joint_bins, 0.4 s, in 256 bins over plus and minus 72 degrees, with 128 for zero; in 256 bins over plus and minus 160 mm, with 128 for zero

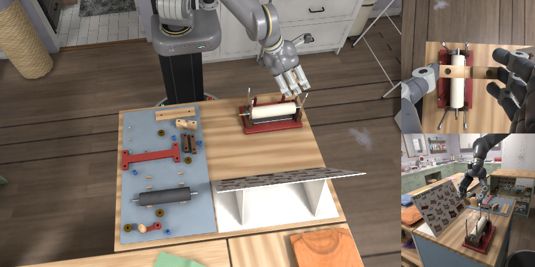R joints 20 21 57 109 -2 48 15, 486 366 284, 1 50 -86, 100 -2 0, 80, tips 0 -53 176, 30 43 178, 0 51 178, -30 43 178. Torso joints 806. Base. Camera 1158 -5 1055, -54 4 -84, 13 99 -4

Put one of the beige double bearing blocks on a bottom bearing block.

108 132 122 128 125 117 145 109 128 128 128 128 128 128 128 128 128 128 128 128 128 128 128 128
